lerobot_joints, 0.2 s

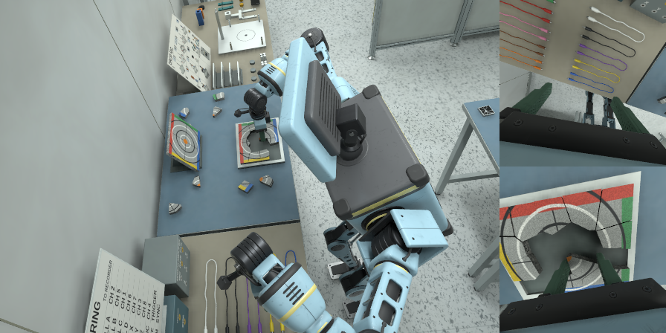R joints 78 102 -73 128 84 -72 32, 298 -474 891, 0 0 -100, -6 -100 0, 51. L joints 143 54 -88 109 115 -108 59, 418 271 1172, -1 0 -100, 0 -100 0, 110. Torso joints 432. Base. Camera 372 616 2158, 1 -59 -80, -97 19 -15
{"right_j1.pos": 78.4, "right_j2.pos": 102.1, "right_j3.pos": -72.8, "right_j4.pos": 128.1, "right_j5.pos": 84.3, "right_j6.pos": -71.9, "right_j7.pos": 31.7, "right_grip.pos": 46, "left_j1.pos": 142.8, "left_j2.pos": 54.1, "left_j3.pos": -88.0, "left_j4.pos": 108.7, "left_j5.pos": 115.5, "left_j6.pos": -108.2, "left_j7.pos": 59.0, "left_grip.pos": 100, "t1.pos": 432.0, "forward.pos": 0.0, "left.pos": 0.0, "turn_left.pos": 0.0}

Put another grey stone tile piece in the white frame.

{"right_j1.pos": 78.4, "right_j2.pos": 102.1, "right_j3.pos": -72.8, "right_j4.pos": 128.1, "right_j5.pos": 84.3, "right_j6.pos": -71.9, "right_j7.pos": 31.7, "right_grip.pos": 58, "left_j1.pos": 142.8, "left_j2.pos": 54.1, "left_j3.pos": -88.0, "left_j4.pos": 108.7, "left_j5.pos": 115.5, "left_j6.pos": -108.2, "left_j7.pos": 59.0, "left_grip.pos": 100, "t1.pos": 432.0, "forward.pos": 0.0, "left.pos": 0.0, "turn_left.pos": 0.0}
